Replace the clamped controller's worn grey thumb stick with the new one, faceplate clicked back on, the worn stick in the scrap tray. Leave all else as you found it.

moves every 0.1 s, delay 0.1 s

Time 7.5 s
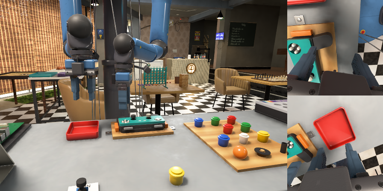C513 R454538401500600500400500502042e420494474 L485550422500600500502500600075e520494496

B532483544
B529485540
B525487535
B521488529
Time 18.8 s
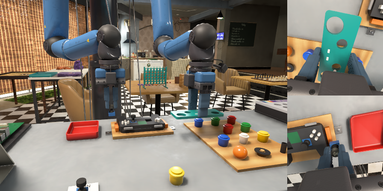C513 R472546404500600500403500478016e411493451 L546546392500600499479501598057e525492470

R458512493
R464511493
R474509495
R484506497
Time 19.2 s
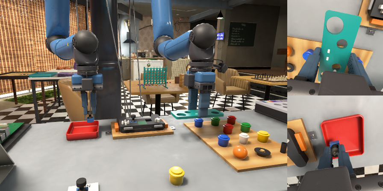C513 R455551401500600500403500478016e407490463 L546546392500600499479501598057e525492470

R493503498
hold
hold
hold
R498500505
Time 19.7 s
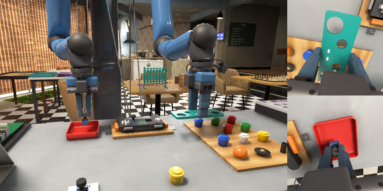C513 R453552400500600500403499478016e407489466 L546546392500600499479501598057e525492470

R496502510
R496509511
R497515509
R498514506
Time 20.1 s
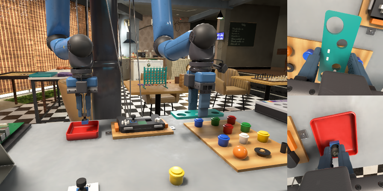C513 R451554404499600500403499478016e405488468 L546546392500600499479501598057e525492470

R500510502
R501506499
R501504499500500500526
hold
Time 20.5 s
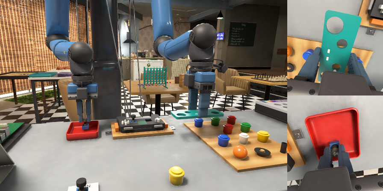C513 R451559405500600500403499478016e404488468 L546546392500600499479501598057e525492470

hold
hold
R499500500
hold
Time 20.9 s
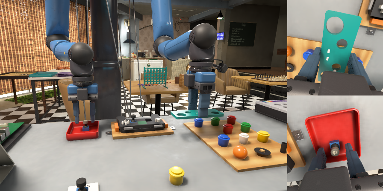C513 R451559405500600500403499478042e404488468 L546546392500600499479501598057e525492470

hold
hold
R501496500
R501491499
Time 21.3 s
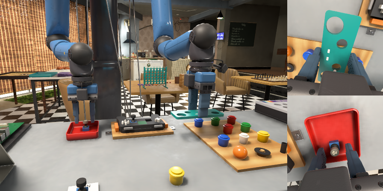C513 R451559405499600500403499478042e404488468 L546546392500600499479501598057e525492470

R501483495
R503478488
R508483472
R513491458
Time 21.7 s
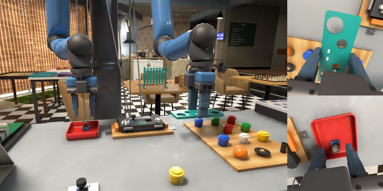C513 R452552401500600500403500478042e406489467 L546546392500600499479501598057e525492470

R516497451500499500500
R516500450
R515500450
R516500450
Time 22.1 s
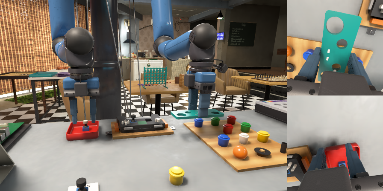C513 R459551379500600500403500477042e419494451 L546546392500600499479501598057e525492470

R517501451
R517501450
R516500449
R516500448
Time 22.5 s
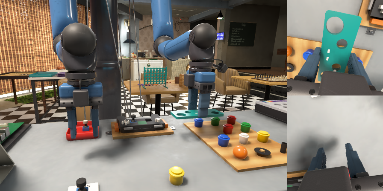C513 R467551357500600500403500477042e430494431 L546546392500600499479501598057e525492470

R516501449
R516502451
R514503455499499500500
R513504460
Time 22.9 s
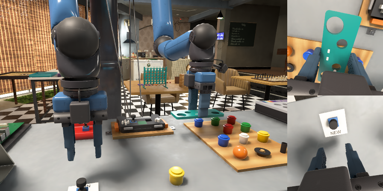C513 R474552335500600500403500476042e439487409 L546546392500600499479501598057e525492470

R509504472
R506503483
R503501492
hold
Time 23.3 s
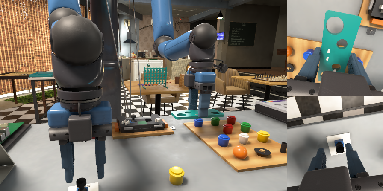C513 R477554324499600500403499476042e445479396 L546546392500600499479501598057e525492470

hold
hold
R498500502
R497500504
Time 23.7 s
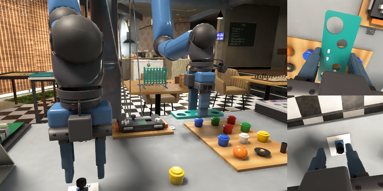C513 R477554324500600499403499476042e445479395 L546546392500600499479501598057e525492470

R496499506
R496499506
R497499504
hold
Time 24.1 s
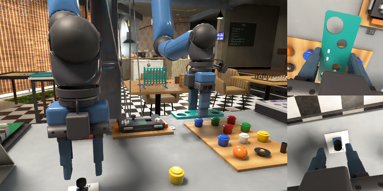C513 R476554326500600499403499476042e444481398 L546546392500600499479501598057e525492470

hold
hold
R499505500
R497511501
R496513502
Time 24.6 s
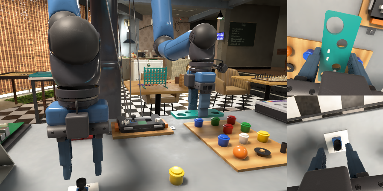C513 R476555326500600499403499476042e444481398 L546546392500600499479501598057e525492470

R496512501
R497508501
R499504500
R500502500
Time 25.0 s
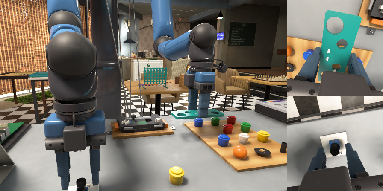C513 R474560326500600499403500476042e443481398 L546546392500600499479501598057e525492470

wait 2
R500499500500500500460
R500499500500500500460
R500500500500500500460
hold
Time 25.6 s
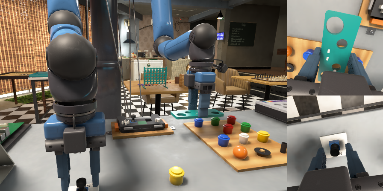C513 R474560326500600499403499476042e444481397 L546546392500600499479501598057e525492470

R500500500500500500465
R500499500
hold
hold
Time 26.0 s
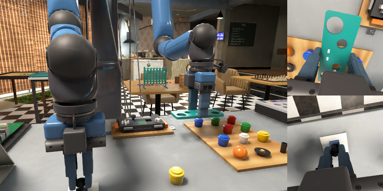C513 R474560326500600499403499476016e444481397 L546546392500600499479501598057e525492470

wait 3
R500496501
R500490501
R500480501
R501471503
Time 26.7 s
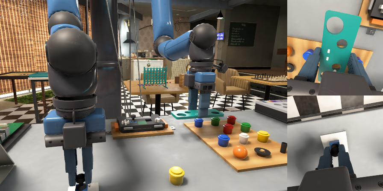C513 R474557326500600499403499476016e443481398 L546546392500600499479501598057e525492470

R505466514500500499500
R510467527499500497500
R516480539498501496500
R521494547498501496500
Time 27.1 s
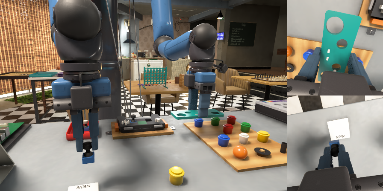C513 R477543334503600497403502476016e441486406 L546546392500600499479501598057e525492470

R522501551498500496500
R521502551498500495500
R520501550498500495500
R520500550497500495500
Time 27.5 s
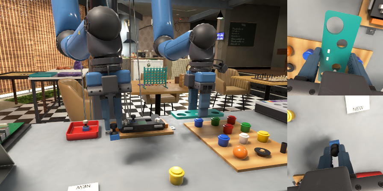C513 R486543356509599493403507477016e436492423 L546546392500600499479501598057e525492470

R520500551497500495500
R520501552498500495500
R521502551498500495500
R522503550498500495500
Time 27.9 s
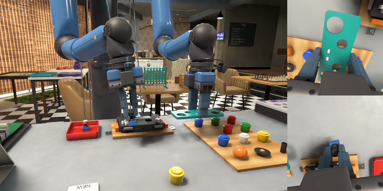C513 R495543379516598489404513476016e428494437 L546546392500600499479501598057e525492470

R521504550498500495500
R520504549498500495500
R517506545498500496500
R514508539499500496500
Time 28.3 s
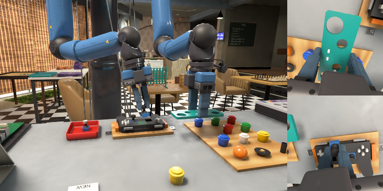C513 R504545400522596485405518476016e420494443 L546546392500600499479501598057e525492470

R508510527
R504510514500500499500
R501507505
R500503501
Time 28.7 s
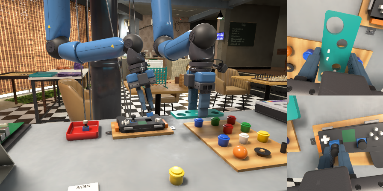C513 R507549410525595484405521476016e416494444 L546546392500600499479501598057e525492470

hold
hold
R499503501
R498506503
R498506503499500500500
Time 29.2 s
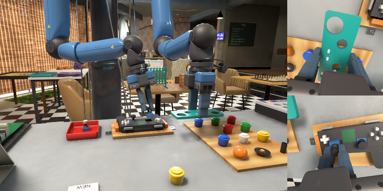C513 R507550411525595484405521476016e416494444 L546546392500600499479501598057e525492470

R499504502
R500503501
R499503501
R497502502
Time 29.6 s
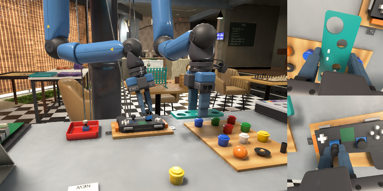C513 R506552411525595483405520476016e415494444 L546546392500600499479501598057e525492470

R495501503501500501500
R497501502503500505500
R499504500506500510500
R500507499509500514500
